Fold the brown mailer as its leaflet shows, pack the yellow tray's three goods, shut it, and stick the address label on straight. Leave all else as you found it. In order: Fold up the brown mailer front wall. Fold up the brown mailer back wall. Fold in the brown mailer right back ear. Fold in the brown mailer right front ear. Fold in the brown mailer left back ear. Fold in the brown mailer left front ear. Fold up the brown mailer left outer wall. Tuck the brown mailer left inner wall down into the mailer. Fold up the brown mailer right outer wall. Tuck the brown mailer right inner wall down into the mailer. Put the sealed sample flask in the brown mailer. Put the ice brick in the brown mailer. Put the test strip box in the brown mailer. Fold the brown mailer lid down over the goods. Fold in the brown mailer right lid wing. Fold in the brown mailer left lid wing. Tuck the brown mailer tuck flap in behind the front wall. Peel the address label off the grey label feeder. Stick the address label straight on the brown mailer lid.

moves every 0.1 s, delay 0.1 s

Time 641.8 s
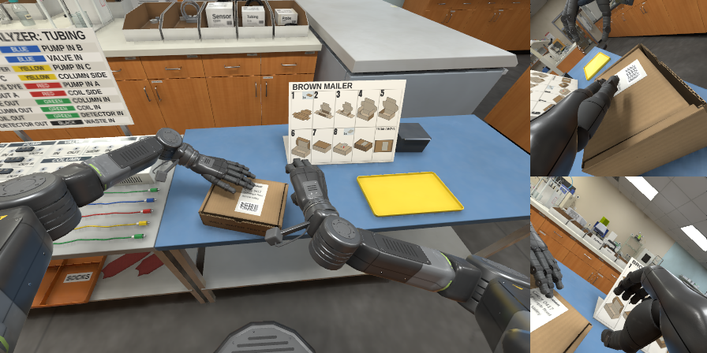C547 R521606345488573567486432572059t515510624i521584626m504584626r487584622l473587610e607601278 L469635360527596497405527514023t555396575i527356597m503359613r482355597l460377585e406573301 E497546

R537494508500491500500t500497500i500503500m500503500r500503500l500502500 L502504494499503499500m503501501
R537495508501491500500t500492500i500508500m500508500r500507500l500505499e543450481 L503503492m503499500
R538495508501492500500t500496500i500504500m500504500r500503500l500504499e539447481 L503503491m503498499
R538496508500492501500t500492500i500508500m500508500r500508500l500508497e532453477 L501505492m503497498
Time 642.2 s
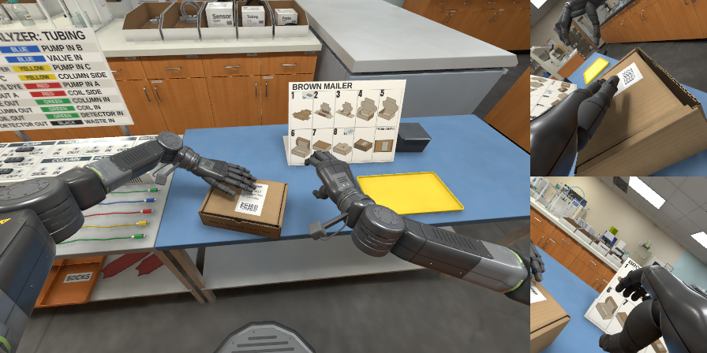C547 R534604348481573566478431569071t515504625i521590626m504589626r487590622l473590609e620588272 L469636358529596495406529516025t555396575i527356597m504356611r482355597l460377585e406574300 E497546

R534497506500493501500t500496500i500504500m500504500r500504500l500505498e523465475 L500506495m502497497
R527498504500494500500t500492500i500508500m500508500r500509500l500507497 L500506497m502498498
R517498502500496500500t501489499i500507500m500511500r500509500l500508496 L500505498m501499499
R508499501t501490499i500507499m500511500l499508496 L500505498m501499499
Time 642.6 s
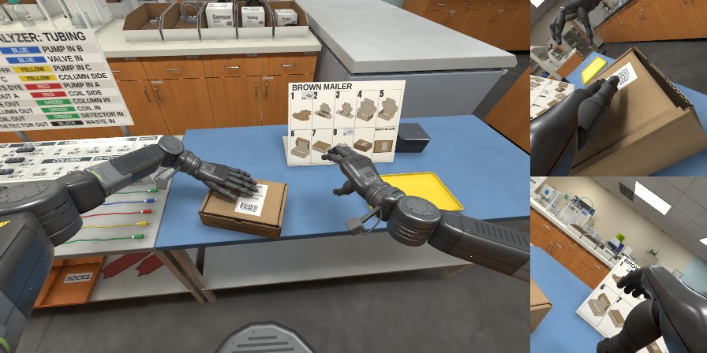C547 R546604351474573564472431567087t515496625i521598626m504597626r487598622l472598606e630573263 L470639356529596496406529516028t555396575i527356597m506349605r482355597l460377585e405575300 E497546

Ri500506498r500507500 L499505499m500499499
Rt500498499 L500505499m500499499
L500505499m500499498
L500506499
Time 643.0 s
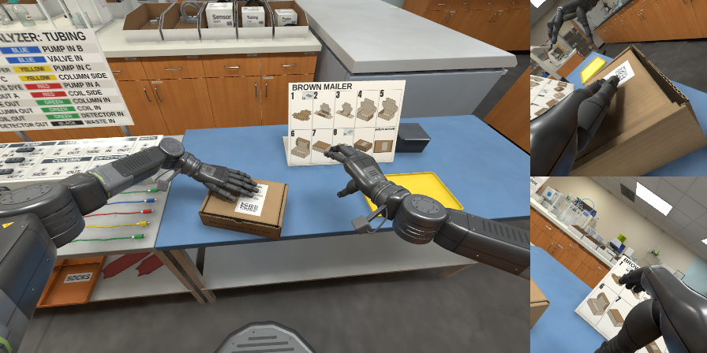C547 R547604352474573563472431567096t515488623i521605624m504606626r487607622l472604602e631571262 L470640356529596496406530516031t555396575i527356596m505344600r482354596l460377585e406576300 E497546

L500507499r500501501
L500507499m499503503
L500507499i499502502m499503503
Lm499505506r500504504
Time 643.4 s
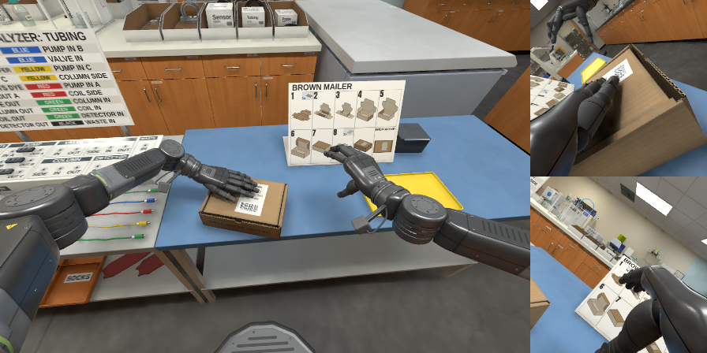C547 R547604352474573563472431567096t515488623i521606624m504606626r487607622l472604602e631571262 L470642356531595496406531516032t555396575i527354594m505343597r482352594l460377585e407578300 E497546

Lm499506507r500505505
Li500504504m499507508
Li500504504m499507508r500505507
Lm499507509
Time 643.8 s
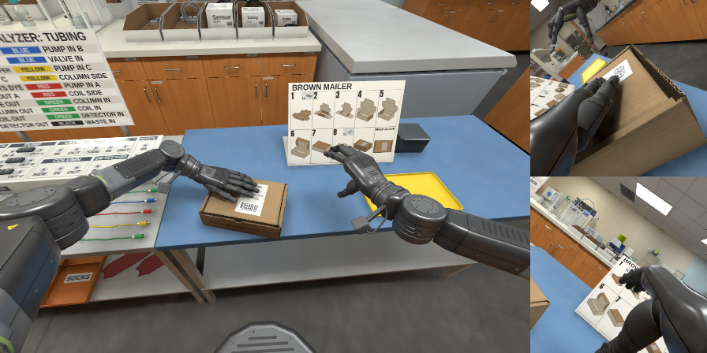C547 R547604352474573563472431567096t515488623i521606624m504606626r487607622l472604602e631571262 L470642356531595496406531516032t555396575i527355595m505344598r482353594l460377585e407578300 E497546

Lm499508509r501504505
Li500503504m499507509r501504505
Li500503504m499507508
Lm499507508r501505506
Li500504505m499508509r501506507
Lm499509509r501506506
R499499500 Lm499509510r501506506
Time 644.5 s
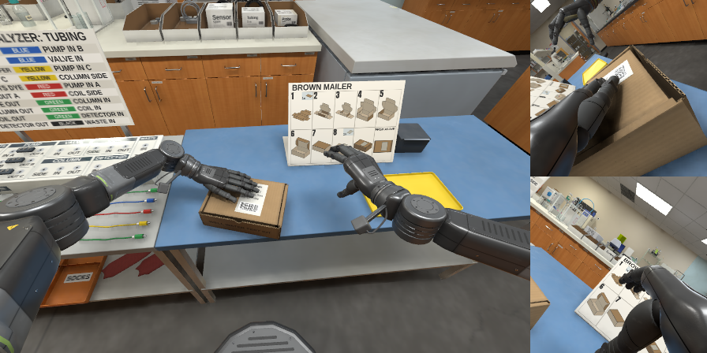C547 R547604352474573563472431567096t515488623i521606624m504606626r487607622l472604602e631571262 L470641357532595496407532516031t555396575i527356596m505345600r482354596l460377585e407578300 E497546

Lr501506506
Lm499509510
hold
hold
Lm499510510
Lr501506506
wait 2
Li500503503m498510510r501506506
hold
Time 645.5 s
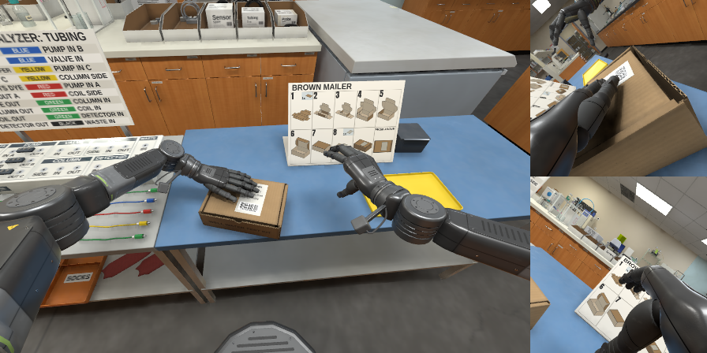C547 R547604352474573563472431567096t515488623i521606624m504606626r487607622l472604602e631571262 L470641357532595496407533517029t555396575i527357597m504346601r482356598l460377585e407578300 E497546

hold
Lr501506507
hold
Lm499510510r501506506
Li500502502r501505506
Lr501505505
hold
Lm498510511r501505505
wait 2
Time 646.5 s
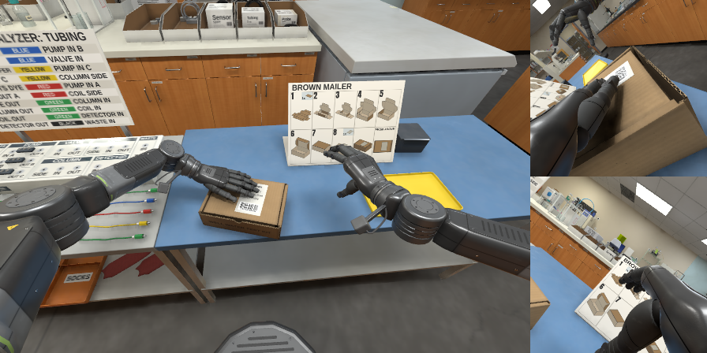C547 R547604352474573563472431567096t515488623i521606624m504606626r487607622l472604602e631571262 L470641357532595496407532517030t555396575i527357597m504346601r482355598l460377585e406578300 E497546

Lm499509509
hold
Lr502505505
Lm499510510
Lm499511511
hold
hold
Lm498512511r501505506
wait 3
Lm499512512
Lr501504505
hold
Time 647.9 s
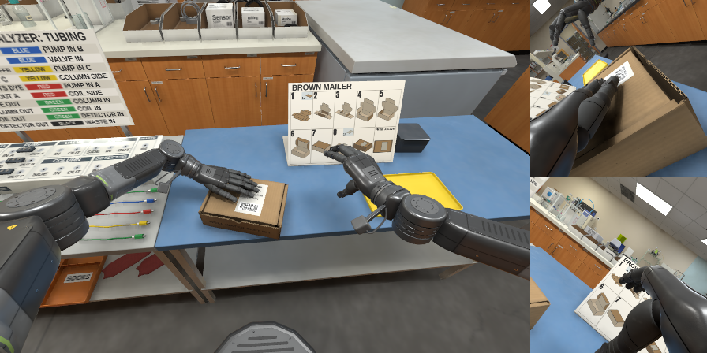C547 R547604352474573563472431567096t515488623i521606624m504606626r487607622l472604602e631571262 L470641357532595496407533517029t555396575i527357597m504347601r482355598l460377585e406578300 E497546

Lr501505505
L498507500r502508508
L498503500i501502503r502507507
L498498500r501503503
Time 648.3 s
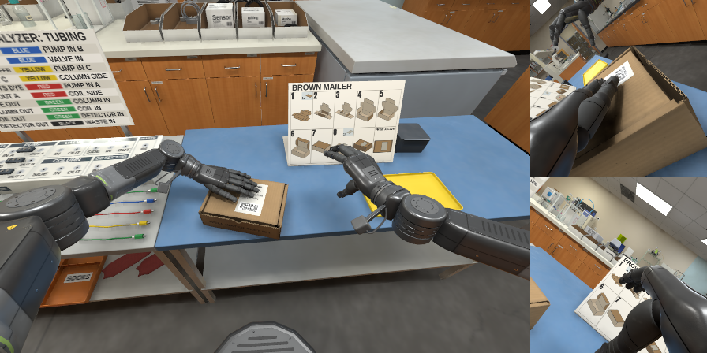C547 R547604352474573563472431567096t515488623i521606624m504606626r487607622l472604602e631571262 L470641357532595496407533517029t555396575i527357597m505347602r483356599l460377585e406578300 E497546

L499495499i500501502r501503503
L501493498i500499500
L505493498i499498498m498508508r501501501e497490503
L509496498r500498497e500492503
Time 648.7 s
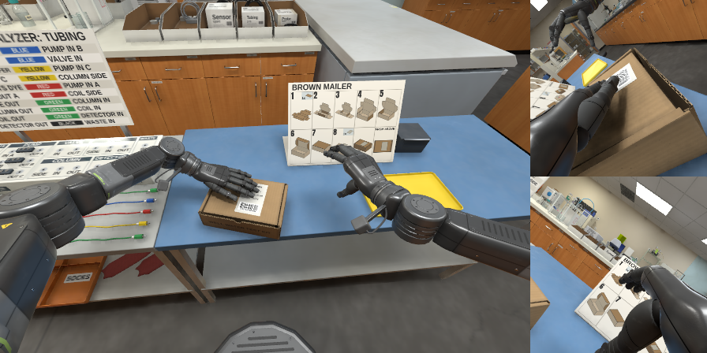C547 R547604351474573563472431567096t515488623i521606624m504606626r487607622l472604602e631571262 L471638356530595495406530516026t555396575i527358599m504352607r483359602l460377585e405575300 E497546

L511501498i500500499m499506506r499497496
L511505498i500500499m500505504r499497496
L507507498i500499498m500504503r499498498
L503509499m501503503
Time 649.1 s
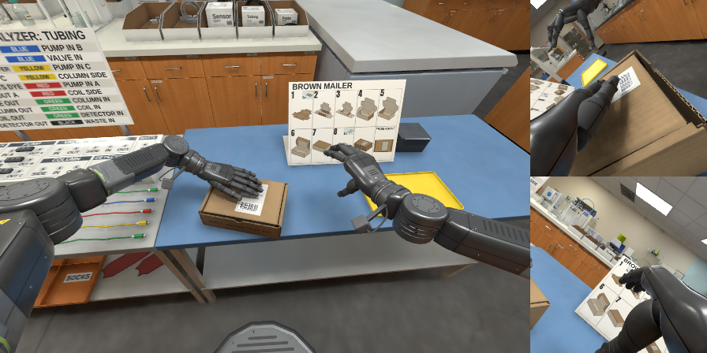C547 R547603351474573563472431567096t515488623i521606624m504606626r487607622l472604602e631571262 L475638355529595496406530516026t555396575i527358598m503352608r483356598l460377585e406575300 E497546

L501509499i500499499m501503502
L501509499m501502502
L500509499m501503503
L500509499
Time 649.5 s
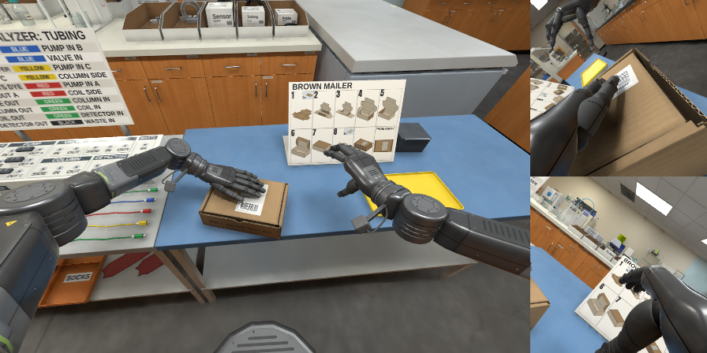C547 R547603351474573563472431567096t515488623i521606624m504606626r487607622l472604602e631571262 L475640355530595496406531516030t555396575i527356597m504346601r482355597l460377585e407577300 E497546

L500508499
hold
Lm501507508r500502503
L501504499500500504500i500502502m501508508
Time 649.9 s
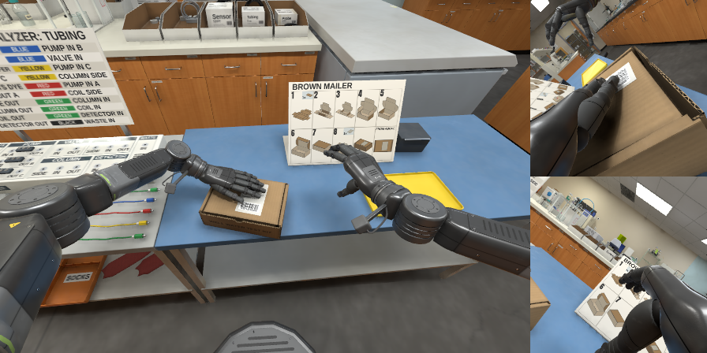C547 R547603351474573563472431567096t515488623i521606624m504606626r487607622l472604602e631571262 L475641355531595496406532516031t555396575i527355595m504345599r482353595l460377585e407577300 E497546

L501500499i500502503m501508509r500503504
L501495498m501508509
L500491497i500502502m501508509
L499490495500500504500i500501500
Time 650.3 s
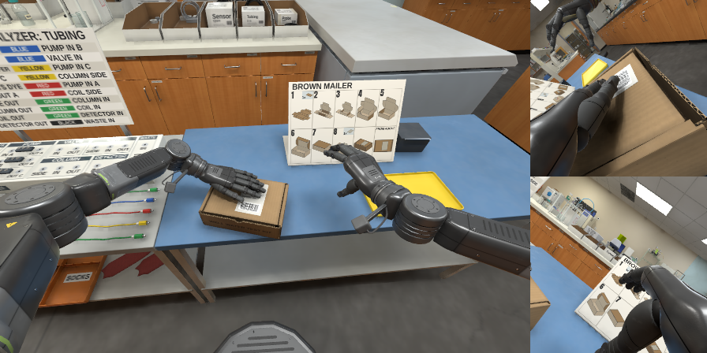C547 R547603351474573563472431567096t515488623i521606624m504606626r487607622l472604602e631571262 L475639355531595496406531516029t555396575i527357598m504348603r483356598l460377585e407577300 E497546

L497491492i500499499r500500499
L496493488501500503500r500499499
L496495487e487491495
L496497486m501499499r500499499
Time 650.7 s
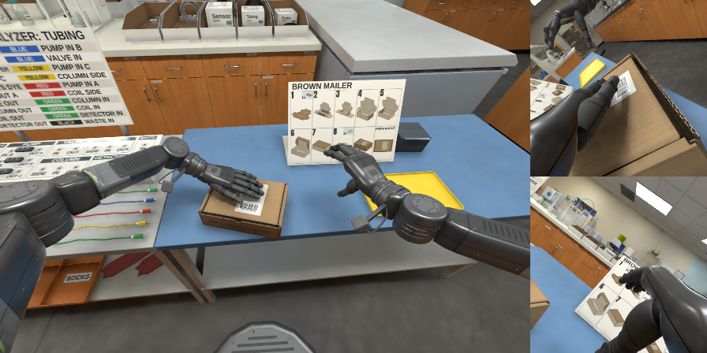C547 R547603351474573563472431567096t515488623i521606624m504606626r487607622l472604602e631571262 L474637352527596496405527516027t555396575i527356597m505352608r482355598l460377585e403574299 E497546

L496500486i500500499m501497497
L497502485m500495494
L497503486i500500499m499495495
L497504486
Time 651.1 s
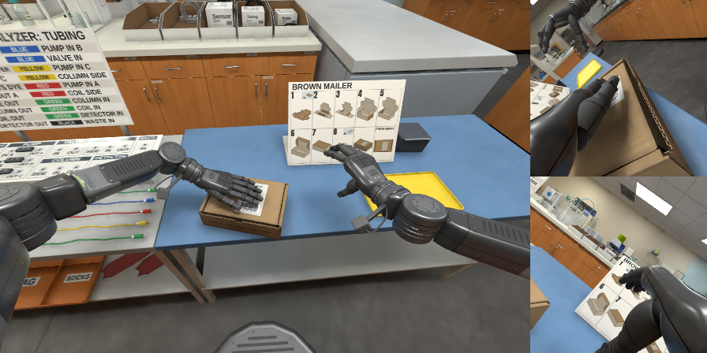C547 R547603351474573563472431567096t515488623i521606624m504606626r487607622l472604602e631571262 L473637346527596496405527516029t555396575i527356596m505348603r482355597l460377585e397573295 E497546

L497505491
L498506495
L499507499
L500508499m500501501
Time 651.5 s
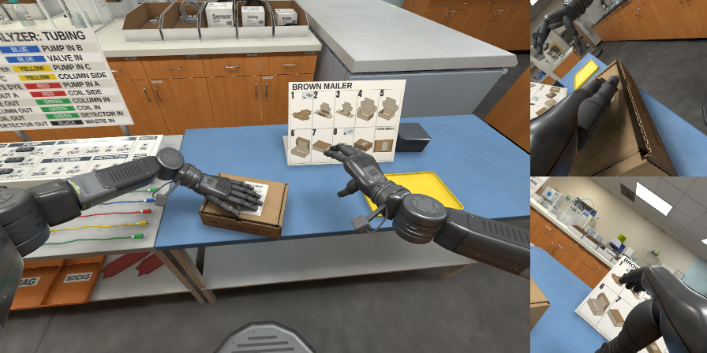C547 R547603351474573563472431567096t515488623i521606624m504606626r487607622l472604602e631571262 L472640344527596496405527516030t555396575i527357596m504345600r482355597l460377585e396574294 E497546

L500509499i500500501m500502501
L500509499r500502502
L500508499m500504504
Li500503503m500502503r500504504
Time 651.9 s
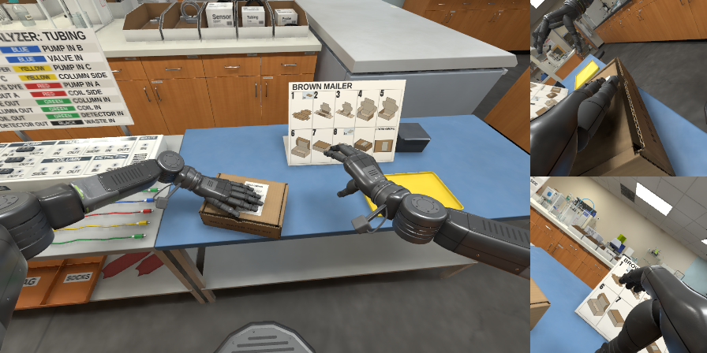C547 R547603351474573563472431567096t515488623i521606624m504606626r487607622l472604602e631571262 L473641344529596496406529516032t555396575i527354594m504343597r483353594l460377585e396576294 E497546

Lm500503504r500503504
Li500503504
Li500504504m500505506r499503504
Li499504505r499505506
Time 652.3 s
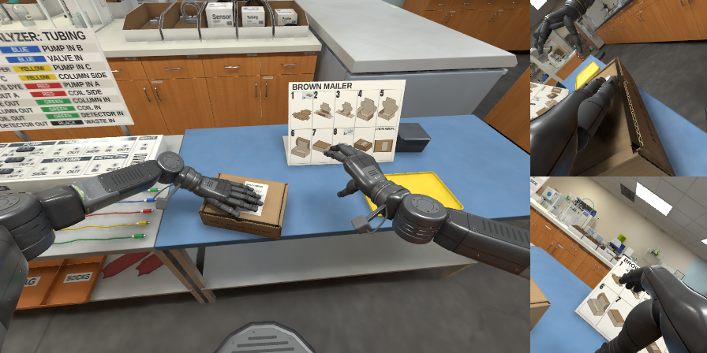C547 R547603351474573563472431567096t515488623i521606624m504606626r487607622l472604602e631571262 L473641344530595496406530516032t555396575i527354594m505343597r482352594l460377585e396576294 E497546

Li499505505m500505507r499506507
Lm500506507r500506507
Li500505505m500507508r500506507
Li500504505m500508509r500506507
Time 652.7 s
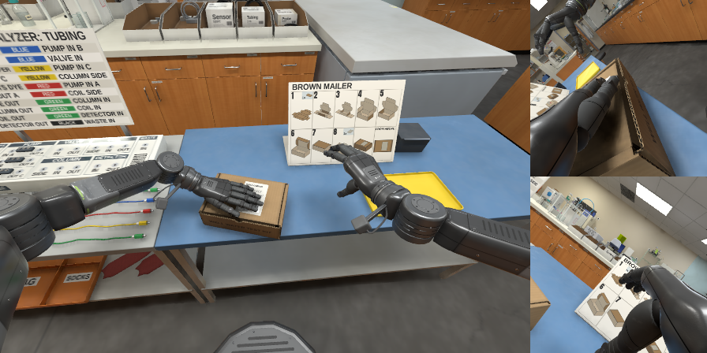C547 R547603351474573563472431567096t515488623i521606624m504606626r487607622l472604602e631571262 L473641344530595497406531516031t555396575i527356596m504345599r482354596l460377585e396576294 E497546

Li500505505m500508509r500506507
Li500505506m500508509r500506507
Lm500508509
Lm500508509r500505505
Lm500509509
Li499504504
Lm500509509r500506506
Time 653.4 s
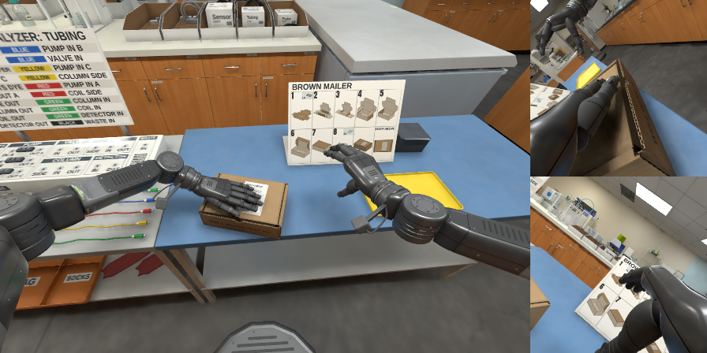C547 R547603351474573563472431567096t515488623i521606624m504606626r487607622l472604602e631571262 L473641344531595497406531516030t555396575i527357597m504346601r482355597l460377585e396576294 E497546

hold
Li500503504
Lm500509510r500505505
Li500503503
Li500502503
hold
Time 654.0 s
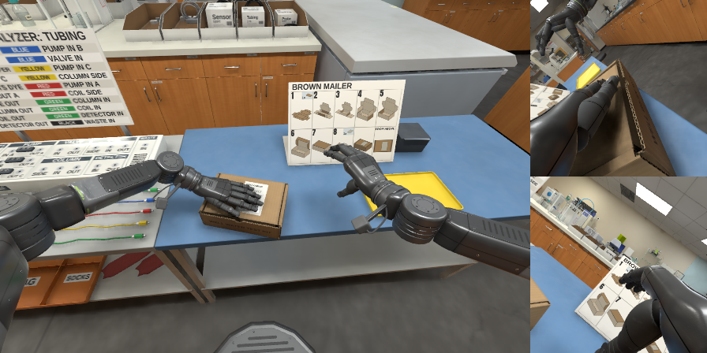C547 R547603351474573563472431567096t515488623i521606624m504606626r487607622l472604602e631571262 L473641344531595497406531516030t555396575i527357598m504346601r482355597l460377585e396576294 E497546

Li500503503r500505506
Li499505505m500509509
hold
Li500503502
